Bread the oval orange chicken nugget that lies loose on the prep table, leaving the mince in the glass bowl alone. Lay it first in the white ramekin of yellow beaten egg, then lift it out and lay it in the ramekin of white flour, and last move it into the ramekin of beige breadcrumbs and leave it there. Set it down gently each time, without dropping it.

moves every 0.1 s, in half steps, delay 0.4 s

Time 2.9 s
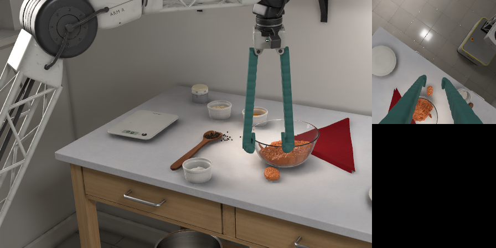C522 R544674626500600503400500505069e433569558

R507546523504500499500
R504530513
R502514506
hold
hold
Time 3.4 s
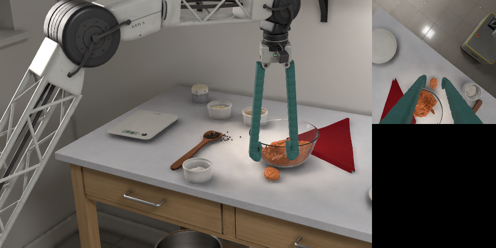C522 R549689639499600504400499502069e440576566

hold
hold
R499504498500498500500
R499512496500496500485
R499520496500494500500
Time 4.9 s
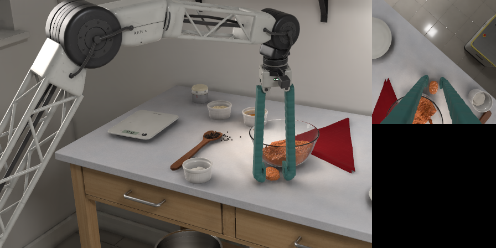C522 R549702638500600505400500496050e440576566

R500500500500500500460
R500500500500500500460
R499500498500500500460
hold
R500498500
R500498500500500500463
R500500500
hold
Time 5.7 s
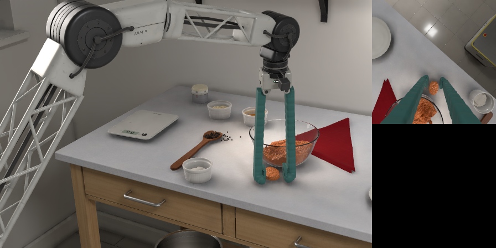C522 R549703637500600505400501496046e440576566

hold
hold
hold
hold
hold
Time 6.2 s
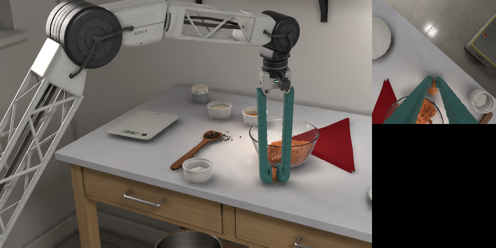C522 R549702637500600505400501496009e440576566

hold
R500498500
R500494500
R500488500
R497480497500498500500
R494468489497496497500
R490458482494494496500
R489452478492490494500
R490448476489488493500
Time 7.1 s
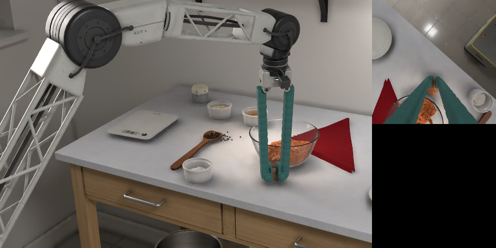C522 R549700637500600505400501495008e440576566

R491444480489488491500
R493446485489488491500
R496442499489486491500
R497434518487486492500
R496436541486486490500
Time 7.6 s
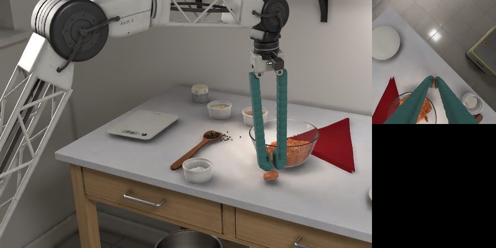C522 R546687632507600498401506486007e432571564

R498444559484484488500
R496452573483480487500
R497468583481478485500
R500486590480478483500
R504500597480476483500
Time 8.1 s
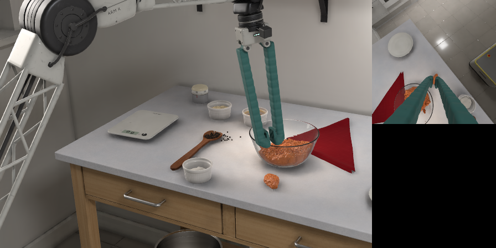C522 R546670639517598489405513472007e427571571

R507502601479474481500
R507500601479474479500
R505500601479474479500
R508502603479474481500
R508502604479474481500
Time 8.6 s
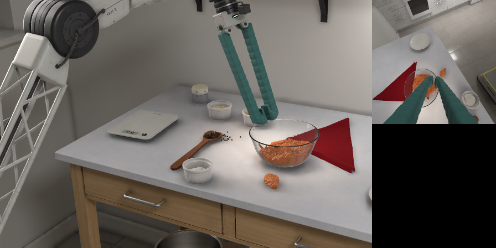C522 R546666663534591477416518450007e424580592

R509502606479474479500
R509500606481472479500
R508502603481472479500
R506500599481474481500
R507502601481474481500
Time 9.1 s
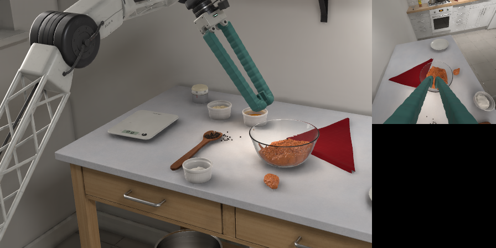C522 R548666690554579470433518428007e420593615

R511502599481474481500
R509504600481474479500
R509512600481474479500
R505518595481474481500
R505522582484476482500
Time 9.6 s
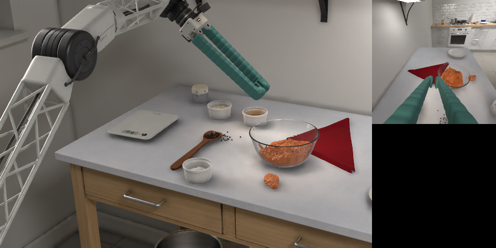C522 R549666718572564472454512412007e415608634

R502526566487480485500
R500524546491486490500
R500518527496492493500
R501508510499496496500
hold
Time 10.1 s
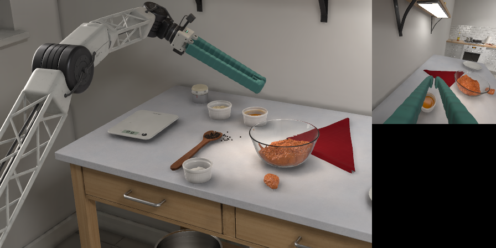C522 R550671741585548478474502403007e410620646

R500498500500498500500
hold
R501500497
R501500489503502503500
R498498480506506504540
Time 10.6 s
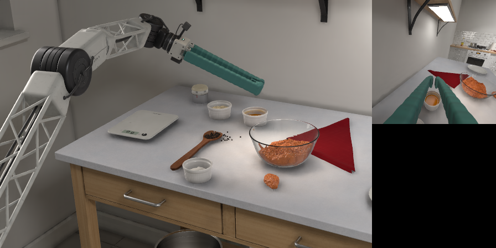C522 R550673744587545480478500402007e408621647

R499496463511512507540
R498498448514518512540
R499494431518520515540
R499496425518522517540
R499494418519526519540
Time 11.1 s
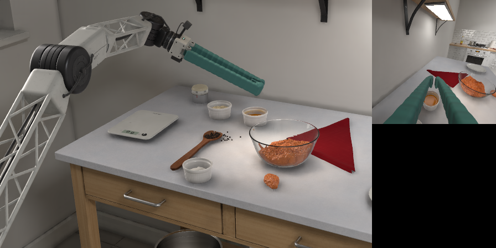C522 R550673739584549478472505404007e409618645

R497502417519528521540
R495496418521528519540
R495494418521528519534
R492498416521528521500
R494498416521526521500
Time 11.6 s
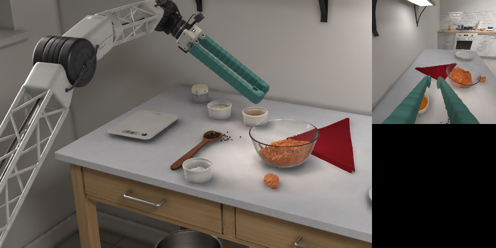C522 R550672718570566472451515414041e415610635

R497496417519526519500
R499496418519526519500
R500498420521526521500
R499494418521526521500
R498498421521526521500
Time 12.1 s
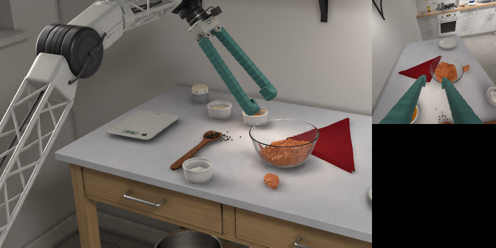C522 R548671698554579471431521430070e422599621

R500494420521526519500
R501492418521526519500
R501494418521526521500
R500496420519526521500
R498496423519524519500
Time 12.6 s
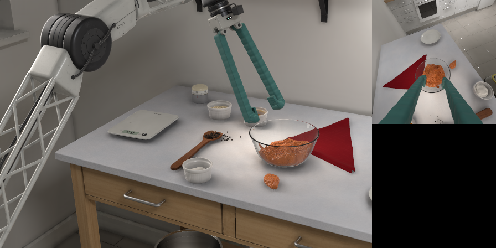C522 R548671676534592478414520453070e429589602

R498496421520524517500
R495494418521526519500
R495500420519524519500
R499508425518522517500
R501520437514518512500
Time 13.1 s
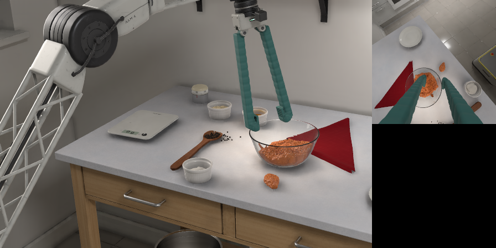C522 R548670655514599491403512477070e435580582

R502536447509512510500
R501554458504506505500
R501560464
R500558473
R502554479
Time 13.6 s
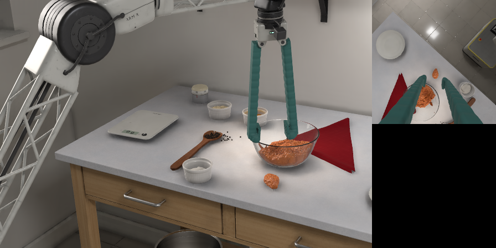C522 R548674636501600505400501496070e437574564

R501540485
R501524489
R501510496
R499504498
hold
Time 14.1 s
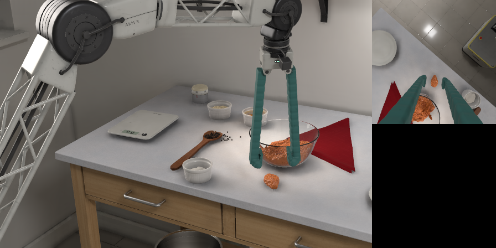C522 R548689629500600506400500497070e437572560

hold
R498504501
R498512501500498500484
R499522503500496500500
R497528503500494500480
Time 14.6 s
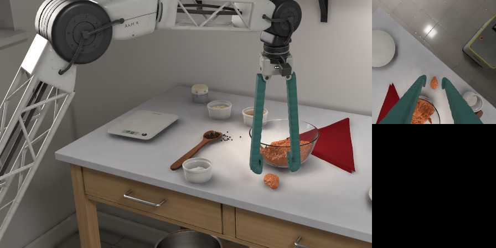C522 R548690628500600505400501497070e436572560

R497534503500494500500
R499536503500496500500
R499534503
R499530503
R498520501
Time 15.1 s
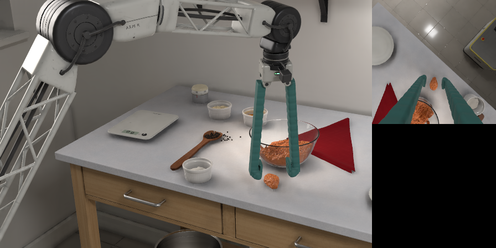C522 R548696629500600505400500493067e437572561

R500510500
R500502500
hold
R500500500500500500460
R500500500500500500460
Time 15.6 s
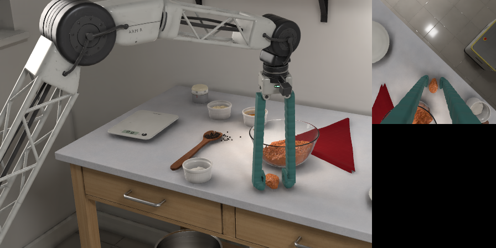C522 R547703629500600505400500493050e438573561

R500500500500500500460
hold
hold
R500500500500500500461
hold
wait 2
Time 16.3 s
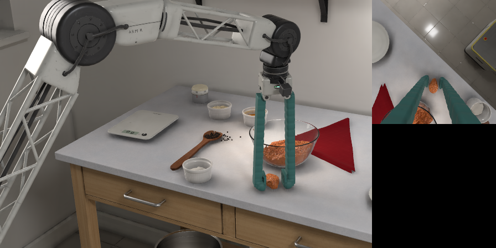C522 R548703629500600505400500493039e438573561

hold
hold
hold
hold
hold
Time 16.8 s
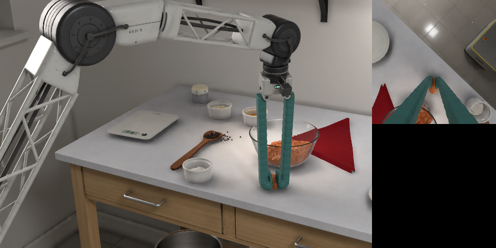C522 R548703629500600505400500493009e438573561

R498498501
R498492501
R498484501
R500478500497498499500
R499468498495494497500
R497462499494492496500
R497458499494492494500
R499462498491490492500
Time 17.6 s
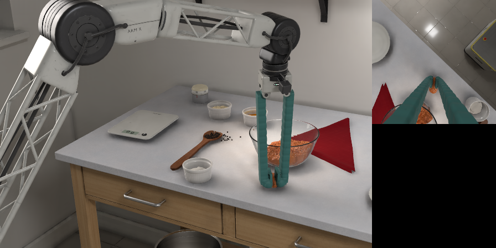C522 R547700629500600504400501491008e437573561

R502472499492492494500
R502482499495496497500
R500492500497498499500
R500498500
hold
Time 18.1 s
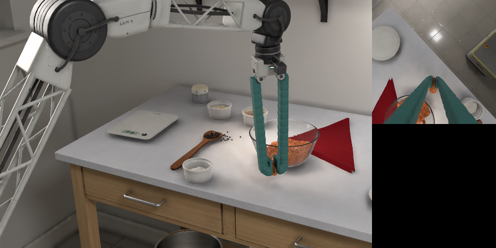C522 R547691629505600499401505484008e433571563

hold
R494494502499498498500
R489484504497494497500
R483468505491490492500
R479456507488486489500
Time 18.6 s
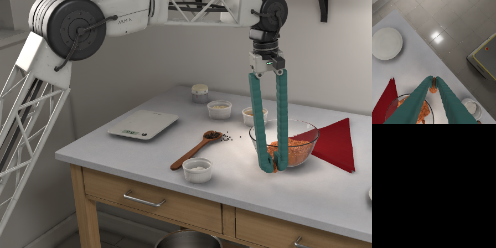C522 R547690629506600497402506483008e433571563

R469442514485482486500
R465440522482480485500
R464450539481480485500
R468464550481480487500
R466478565481480487500
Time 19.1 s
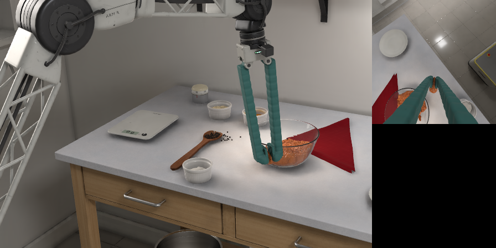C522 R542681631515599491405511472008e424567565

R464480577482478485500
R462484586482480485500
R465482587485480486500
R472486591485480486500
R479486591483480487500
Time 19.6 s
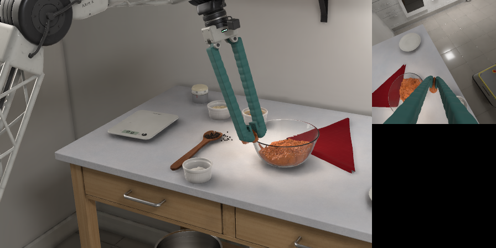C522 R533671646531593479414518452007e412566575

R491494591483480487500
R503498587485480486500
R514498590484478484500
R522500596482476483500
R524502595482476483500
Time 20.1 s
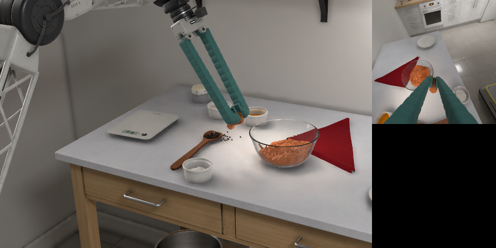C522 R526667672549582471429519433007e405572593

R525502593484478482500
R524502589486478483500
R524506589486480483500
R529510591486480483500
R537518595484480484500
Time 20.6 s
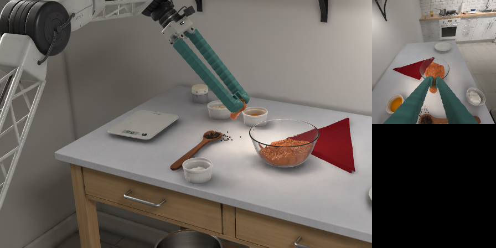C522 R531667695563571470444515418007e405585613

R539514590487480485500
R539510588487480485500
R540506586488480483500
R539512588488480483500
R534508579489482485500
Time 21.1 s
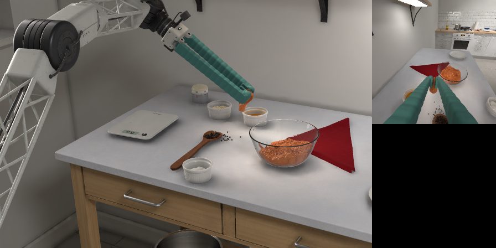C522 R539670720575560473460508409007e406602632

R528508567489486487500
R522504548493488490500
R514504531496492493500
R508498512500494494500
R502504506
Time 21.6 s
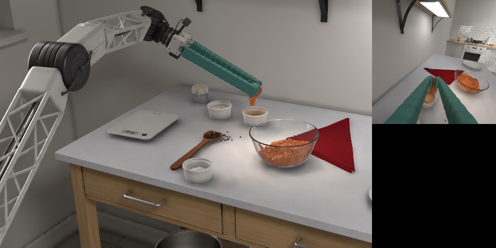C522 R548673741585549478474501403007e409620647

hold
hold
hold
R502504499
R502512499
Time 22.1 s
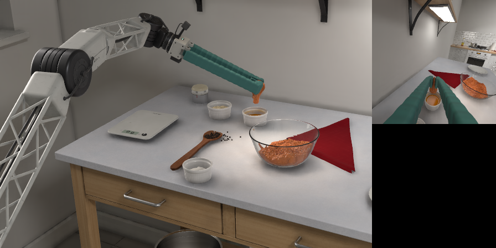C522 R550673746587545480478500402007e408622648

R500524500
R500534500
R501540502
R501542502
R499540504501500502500
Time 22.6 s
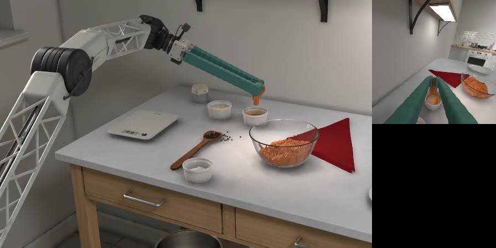C522 R550676746587545481478500402007e408622648

R499536504
R501528508
R502520512
R504510511
R504502507500500500540
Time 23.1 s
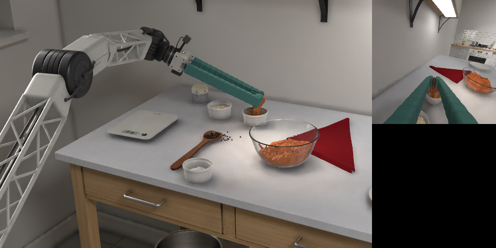C522 R550687747587545481478500402007e409624649

R503500503500500500540
R501500502500500500540
R500500500500500500540
R500500500500500500540
R500500500500500500540
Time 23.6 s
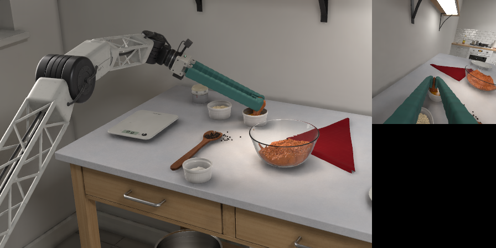C522 R551690749587545480478500402007e410628652

R500500500500500500540
R502500499500500500538
hold
hold
hold
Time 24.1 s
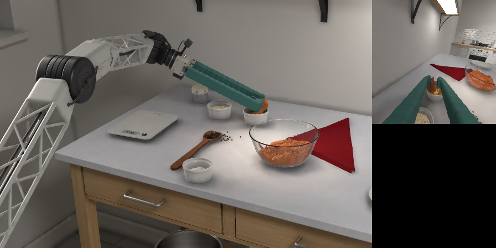C522 R551689749587546480478500402036e410628652

hold
R500500500
hold
hold
hold
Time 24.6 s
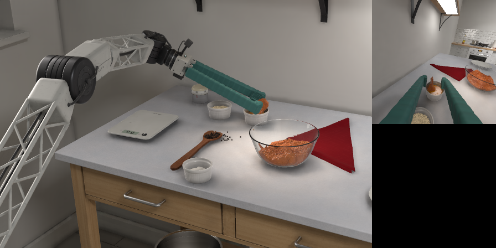C522 R551690749587546480478500402065e410628652

R508498504
R514496506
R521496506
R521494506
hold
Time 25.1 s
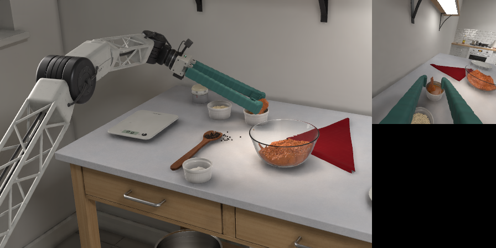C522 R552689750587546480478500402065e410629652

R503500501
hold
R500500500499500498460
R500500500499500498460
R500500500500500500460
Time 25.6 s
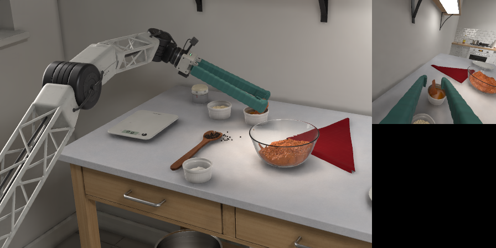C522 R555689750587546480478500403065e413633654

hold
R500500500500500500460
R500500500500500500460
R500500500500500500460
hold
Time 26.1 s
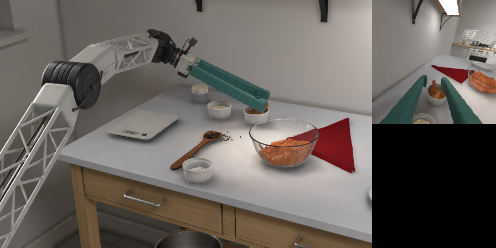C522 R555689750587545480478500403056e413633654

hold
hold
hold
hold
hold
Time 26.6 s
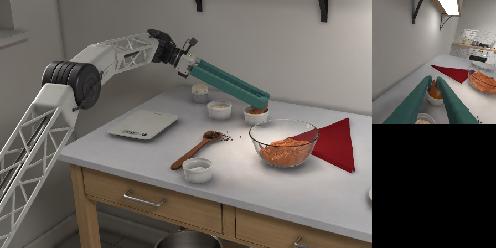C522 R555689751587545480478500403007e413633654

hold
hold
R500496500
R500494500
R499486498
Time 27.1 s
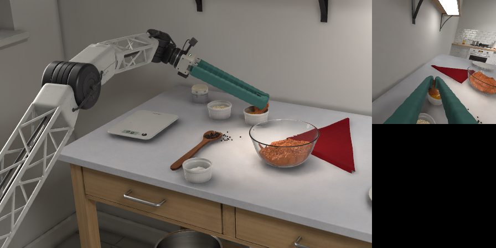C522 R555689751587545480478500403005e413633654

R497480497
R494472494
R489466491
R486456488
R481450487
